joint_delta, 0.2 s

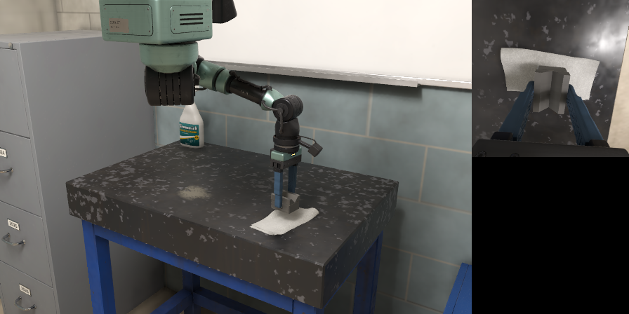R joints -39 90 108 127 -79 -75 -171, 343 -123 62, 0 0 -100, -99 14 0, 45. Torso joints 676. Camera -640 -626 552, 79 53 -32, 55 -83 0

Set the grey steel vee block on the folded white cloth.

R500502496500495498501490
